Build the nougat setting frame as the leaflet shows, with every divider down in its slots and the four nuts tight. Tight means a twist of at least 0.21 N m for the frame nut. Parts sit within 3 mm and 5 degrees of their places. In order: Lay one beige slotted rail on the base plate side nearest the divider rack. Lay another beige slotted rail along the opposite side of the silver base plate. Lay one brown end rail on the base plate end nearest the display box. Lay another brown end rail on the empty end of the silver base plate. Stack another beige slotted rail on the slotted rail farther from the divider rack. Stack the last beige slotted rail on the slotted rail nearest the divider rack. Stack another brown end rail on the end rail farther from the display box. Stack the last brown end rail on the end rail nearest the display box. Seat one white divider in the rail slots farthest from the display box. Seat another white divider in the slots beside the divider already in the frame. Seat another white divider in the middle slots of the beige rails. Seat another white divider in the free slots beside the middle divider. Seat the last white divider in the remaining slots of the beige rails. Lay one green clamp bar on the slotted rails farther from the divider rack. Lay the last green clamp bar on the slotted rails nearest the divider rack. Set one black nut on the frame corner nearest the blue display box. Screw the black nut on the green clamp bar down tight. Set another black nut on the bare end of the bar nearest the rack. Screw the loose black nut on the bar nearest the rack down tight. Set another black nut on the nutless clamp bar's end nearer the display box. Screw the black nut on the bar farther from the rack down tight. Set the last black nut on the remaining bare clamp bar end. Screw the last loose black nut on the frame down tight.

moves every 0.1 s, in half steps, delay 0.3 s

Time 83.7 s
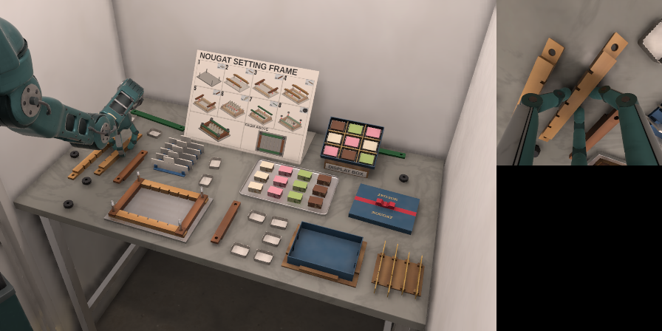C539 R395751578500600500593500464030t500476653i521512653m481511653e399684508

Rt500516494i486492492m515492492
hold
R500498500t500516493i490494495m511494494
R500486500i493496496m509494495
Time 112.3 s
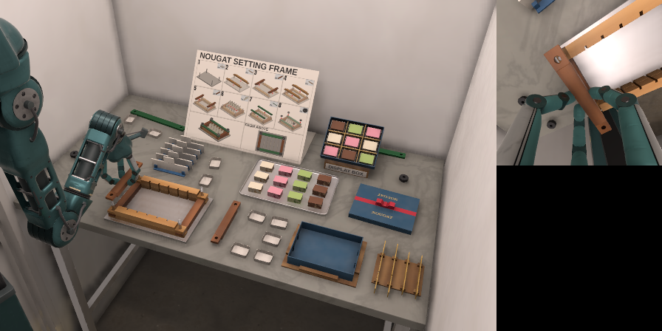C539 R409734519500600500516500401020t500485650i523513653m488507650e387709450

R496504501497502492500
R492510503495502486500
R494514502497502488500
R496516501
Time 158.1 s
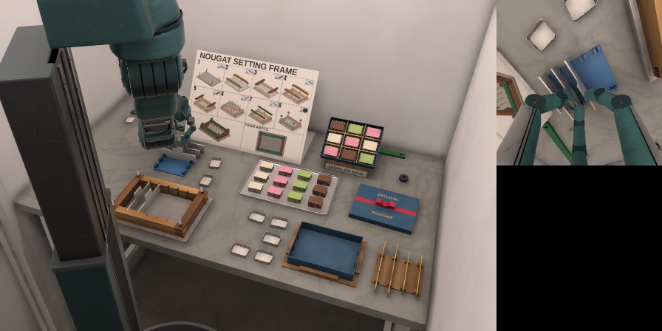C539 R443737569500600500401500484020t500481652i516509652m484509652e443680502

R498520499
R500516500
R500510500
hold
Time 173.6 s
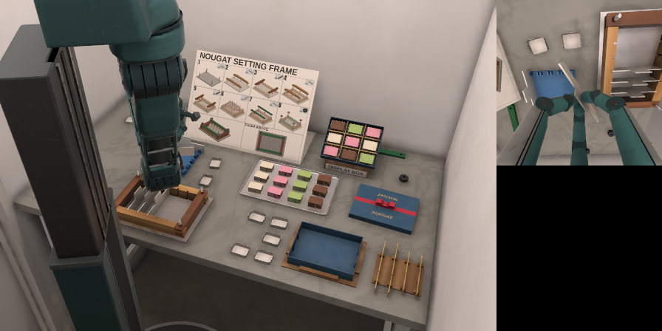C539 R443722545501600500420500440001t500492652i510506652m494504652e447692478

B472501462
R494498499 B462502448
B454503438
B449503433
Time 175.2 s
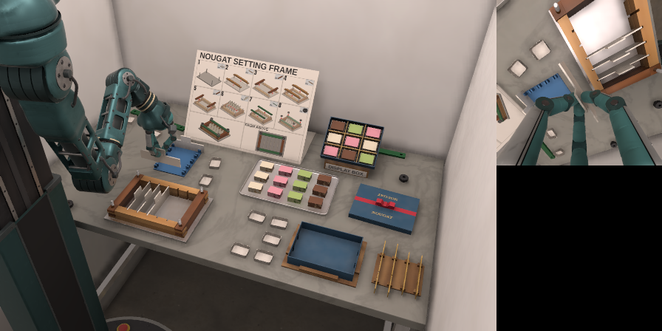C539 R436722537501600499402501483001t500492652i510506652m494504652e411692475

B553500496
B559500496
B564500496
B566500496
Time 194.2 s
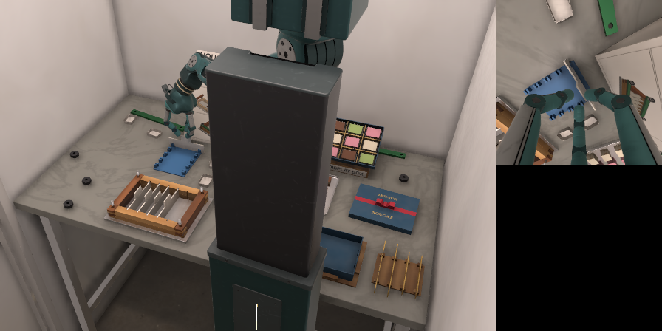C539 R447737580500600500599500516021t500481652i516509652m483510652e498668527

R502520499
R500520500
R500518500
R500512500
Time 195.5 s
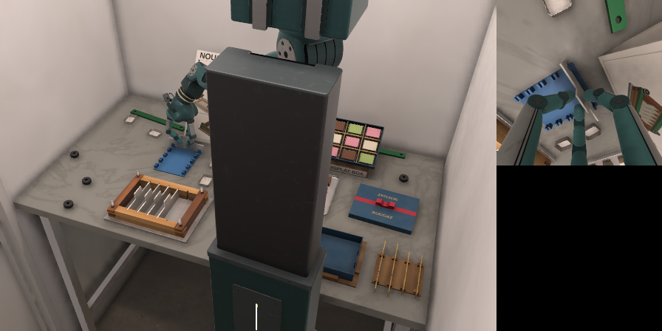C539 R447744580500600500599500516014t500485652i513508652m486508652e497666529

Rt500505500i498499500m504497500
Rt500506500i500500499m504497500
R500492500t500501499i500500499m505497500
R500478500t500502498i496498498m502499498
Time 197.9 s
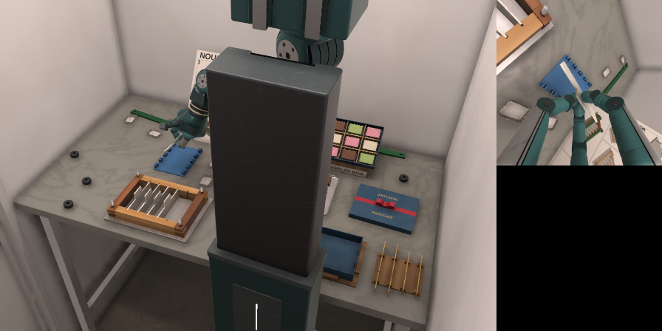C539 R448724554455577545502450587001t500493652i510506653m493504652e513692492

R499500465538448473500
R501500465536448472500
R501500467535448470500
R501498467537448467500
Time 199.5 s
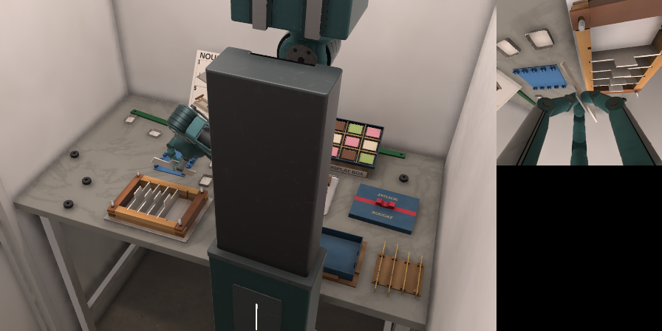C539 R449724525459587527424483437001t500493652i510506653m493504652e517695477

R499500471502436468500
R500500469500436469500
R499502465499438471500
R498506461495440472500
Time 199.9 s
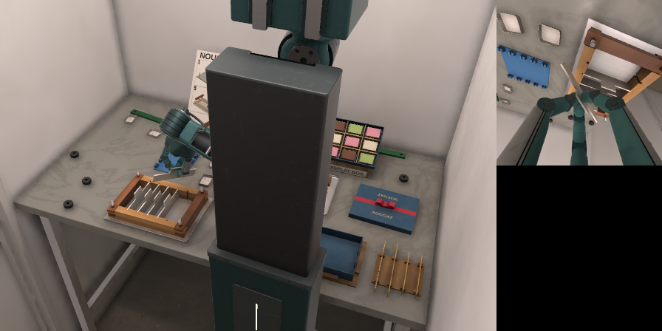C539 R449725518474595514459502409001t500493653i510506653m493504652e515695476

R497512459493450475500
R499520459492466479500
R500526467494480487500
R501530481497492495500
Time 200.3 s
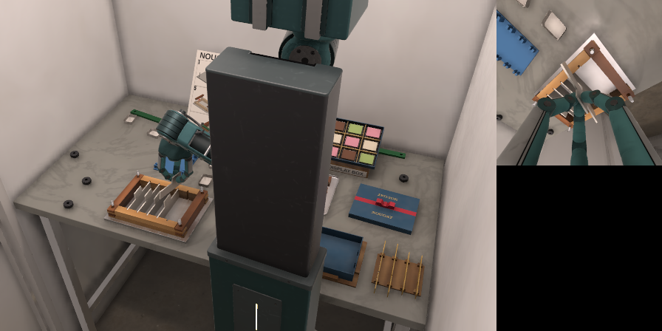C539 R449726510491600504504504400001t500493653i510506653m493504652e514694476

R502524491
hold
hold
hold
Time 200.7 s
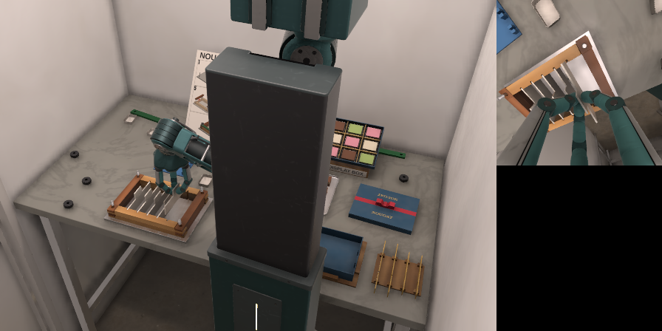C539 R449731504500600500517500401001t500493653i510506653m493504652e514695475

R498502501501498496500
R496506501500496492500
R496506501500498494500
R498508501
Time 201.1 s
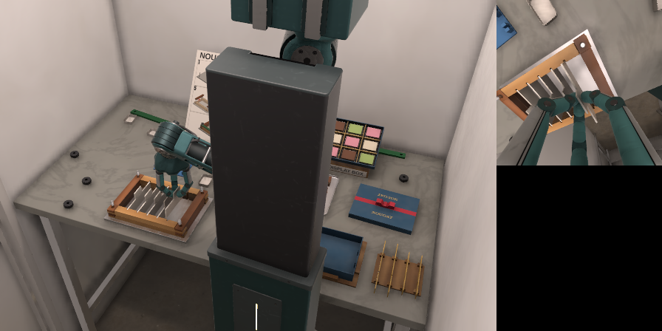C539 R449732504499600500517500401001t500493653i510506653m493504652e514694475

R500510500
R502510499500498500500
R502512499
R499512498
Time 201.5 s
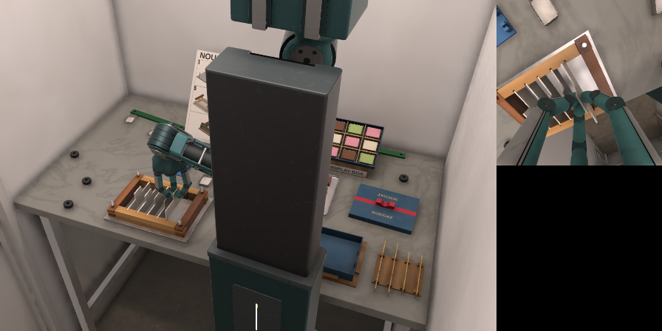C539 R448734504503600500518500402001t500493653i510506653m493504652e512694475

R499508498
hold
hold
hold
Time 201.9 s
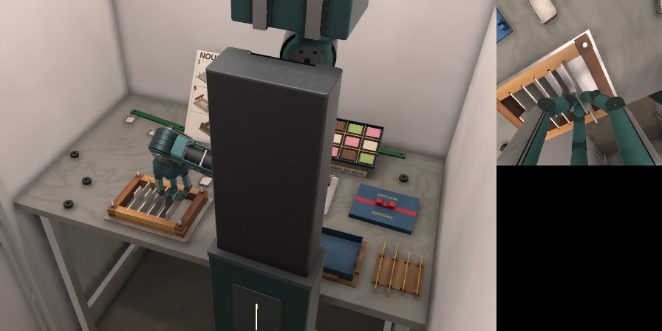C539 R449736504503600500519500402001t500493653i510506653m493504652e513694475

R500510500
R500520500
R500522500
R500520500
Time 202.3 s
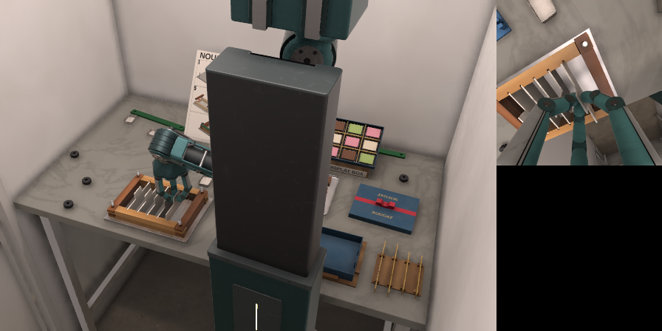C539 R449737504503600501519500402001t500493653i510506653m493504652e513694475

R500518500
R500514500
hold
R500502500
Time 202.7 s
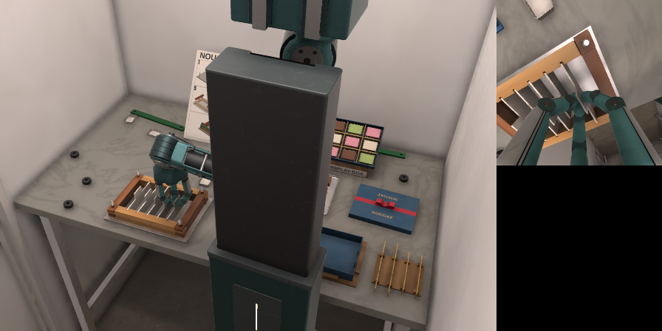C539 R449742504503600500519500402001t500493653i510506653m493504652e514695475

hold
hold
Rt500504498i495497498m504498498
Rt500499500i499500500m501500500
Ri501500500m499500500
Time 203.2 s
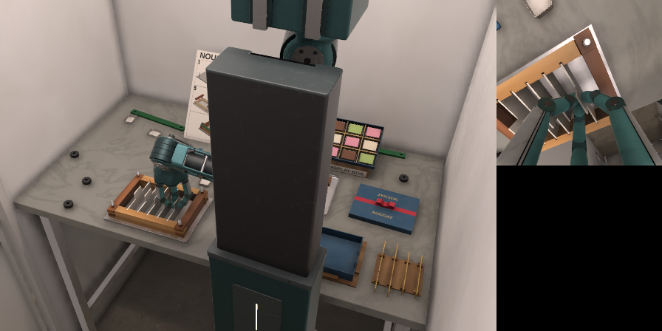C539 R448742504503600501519500402001t500493653i510506653m493504652e514695475

Rt500498500i501501500m498501500
Rt500498500i502501500
Rt500497500m498501500
Rt500490500i507504499m493504500
Ri506503499
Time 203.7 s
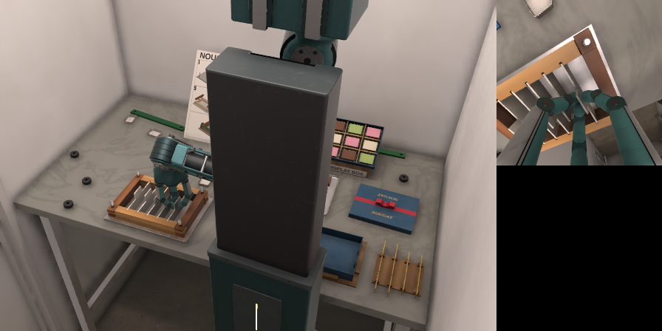C539 R448742504503600500519500402005t500491653i512507653m492505652e514695475

Ri503502499
Ri499500500
R500492500
R501478502
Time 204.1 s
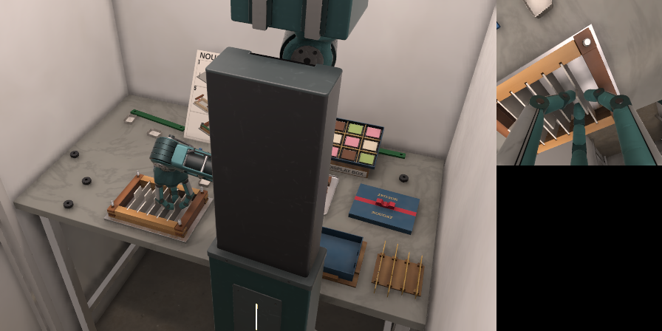C539 R449743504503600500519500402019t500482653i517510652m486508652e514695475

R501468502
R502464501
R504472501
R502486501499500498500
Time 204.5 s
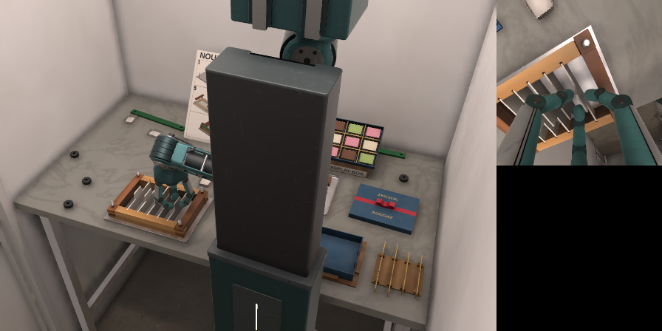C539 R449739504503600500519500402020t500481653i516509652m484509652e514694475

hold
hold
hold
Rt500503500i500500501m500500501
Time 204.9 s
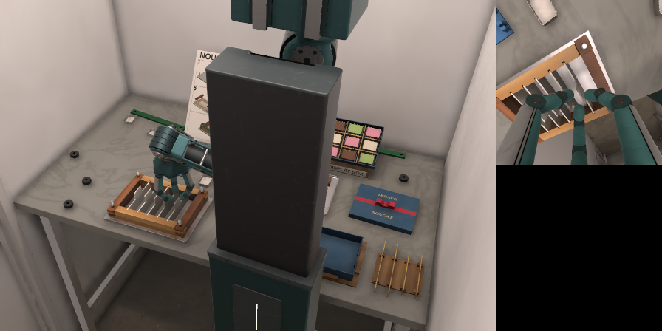C539 R449735504504600500519500402020t500481653i516509652m484509652e513694475

Rt500515500i496498501m504498501
Rt500535494i504502508m500500507
Rt500544486i504502509m500500508
Rt500537483i499499505m495503507
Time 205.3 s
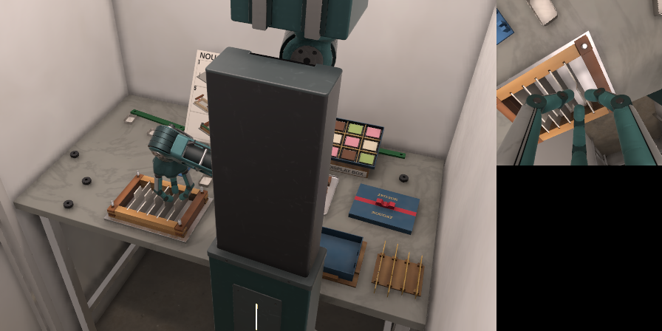C539 R449735504504600500519500402017t500486653i516509653m485509653e513694475

Rt500519489m503498501
Ri495497500m503498500
Rt500504497m502499500
Ri500500501
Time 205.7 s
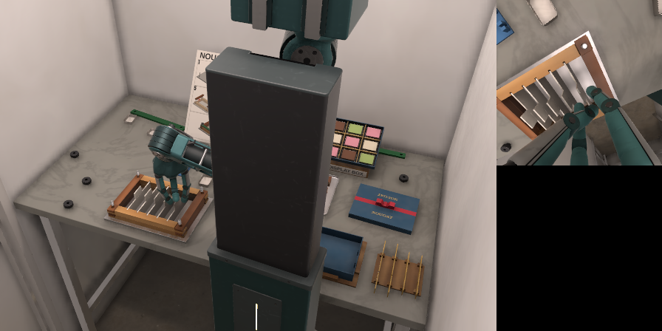C539 R449735504504600500519500402031t500531638i517510661m482510662e513694475

R500492500
R500478500
R502460501
R505444503i501500500
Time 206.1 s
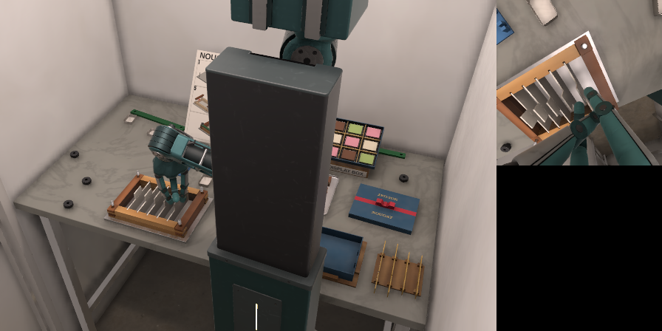C539 R449734504504600500519500402031t500535635i516509662m484509662e513694475

R518438506500502500500
R536442509
R551456513502504499500i499500500
R560470515501508498500
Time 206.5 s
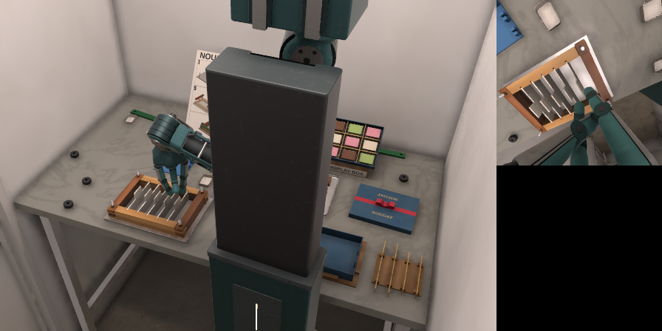C539 R451723505503600500518500402032t500535635i516509662m484509662e511694476

R569482519501514498500
R576490521504520499500i502501500
R585496525508528498500
R595498529510540497500
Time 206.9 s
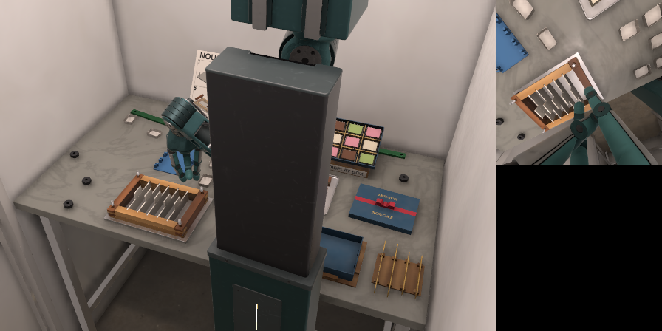C539 R463716508504600501512501401031t500535635i516509662m484509662e517695476

R601500531510548497500i502501500
R603500529512550499500
R603500529513550501500
R602502533513550501500i504502501
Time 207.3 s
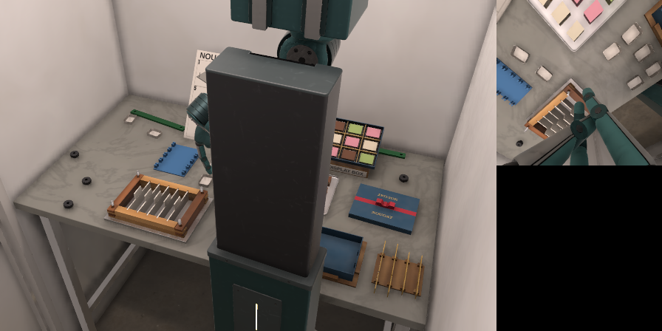C539 R483715514505600506485506401029t500535635i513507661m484509662e528696473

R602502533515552500500
R601500531515552500500
R601500531515550502500i505503501
R603500530514550505500
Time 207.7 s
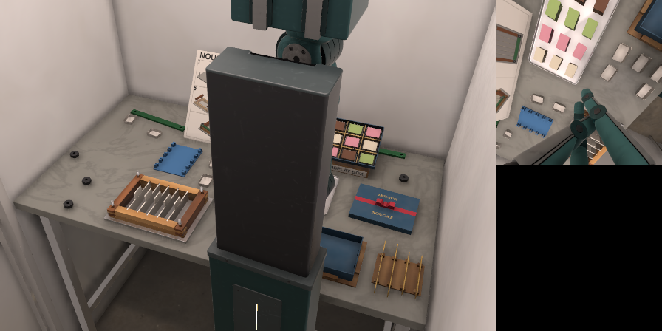C539 R506715521507599512449514415028t500535635i512507661m484509662e538695466

R603500530514550505500
R603500530516552504500
R604502532516550504500i504502501
R602502533516550506500
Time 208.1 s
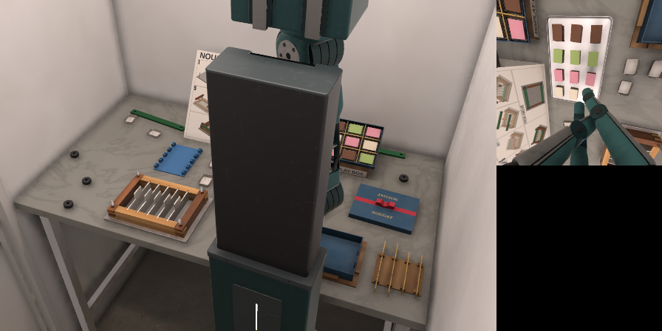C539 R528715527509598519421518441029t500535635i513507661m484509662e539694457

R600500535517550508500
R605500538517550508500i503502500
R607500538517550508500i503502500
R606500534517550510500
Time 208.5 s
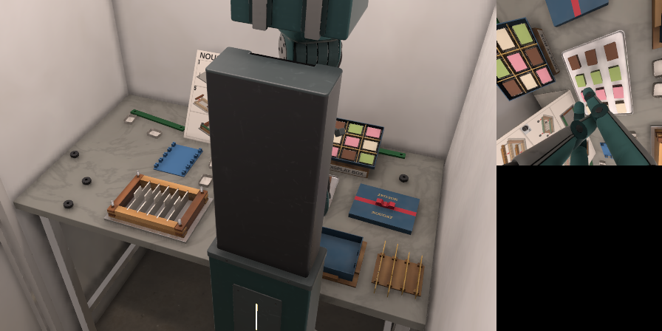C539 R550715534511596525404517476031t500535635i515509662m484509662e530695458

R606500534517548510500i503502501
R606500532518548512500i503502501
R606502532516548514500i504502501
R606502534516548514500i503502501
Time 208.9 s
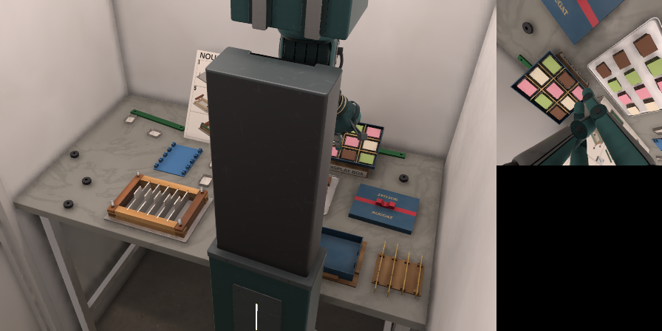C539 R573715541514594532401510514029t500535635i513508662m484509662e529696471

R604502534516548514500i503502500
R604500532518548514500
R602498533516542514500
R595496531514536513500i502501500
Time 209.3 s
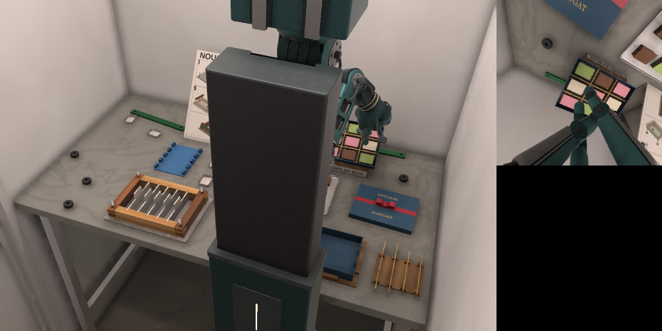C539 R595716548516591538412495548032t500535635i516509662m484509662e539694486

R589496532511528510500
R584496536508520506500
R570496537505514505500i504502501
R554498539
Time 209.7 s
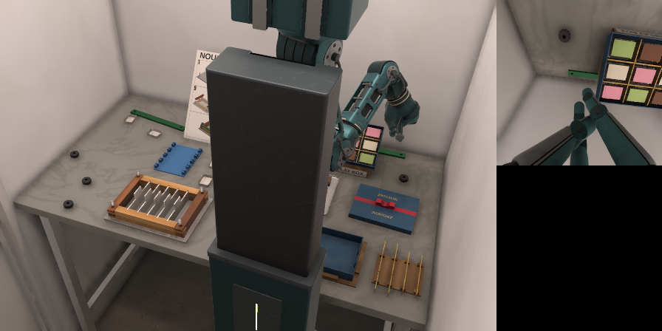C539 R616716555518588543429481568028t500535635i512507661m484509662e553689498

R535500536
R514502529i504503501
R502514524
R498530525i502501500
